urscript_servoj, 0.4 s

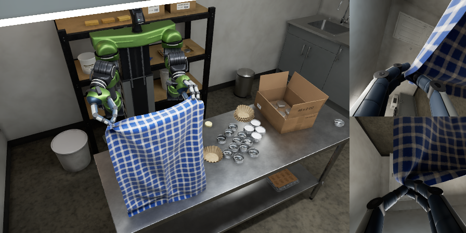R joints 11 77 82 -23 -91 -102, 811 -375 620, 87 10 -48, -14 99 -3, 0, tips 0 -8 144, 12 3 146, -12 4 147. L joints -23 74 82 -7 -106 24, 811 -13 618, 100 -1 -4, -4 -26 -96, 0, tips 0 6 146, 12 -3 147, -12 -4 147. Torso joints 624. Camera 1586 -471 1241, -70 33 -63, 43 90 0
servoj([0.1995, 1.3493, 1.4354, -0.4074, -1.5934, -1.7873]) # right
rq_move(255) # right
set_thumb([0.000, -0.008, 0.144]) # right
set_index([0.012, 0.003, 0.146]) # right
set_middle([-0.012, 0.004, 0.147]) # right
servoj([-0.3960, 1.2927, 1.4281, -0.1281, -1.8555, 0.4178]) # left
rq_move(255) # left
set_thumb([0.000, 0.006, 0.146]) # left
set_index([0.012, -0.003, 0.147]) # left
set_middle([-0.012, -0.004, 0.147]) # left
set_torso([0.624])

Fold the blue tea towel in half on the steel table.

servoj([0.2005, 1.1030, 1.8616, -0.4908, -1.8316, -2.0484]) # right
set_thumb([0.000, 0.004, 0.138]) # right
set_index([0.012, -0.006, 0.141]) # right
set_middle([-0.012, -0.008, 0.141]) # right
servoj([-0.3869, 0.9077, 1.9820, 0.1299, -1.9089, 0.6158]) # left
set_thumb([0.000, -0.012, 0.136]) # left
set_index([0.012, 0.012, 0.140]) # left
set_middle([-0.012, 0.012, 0.140]) # left
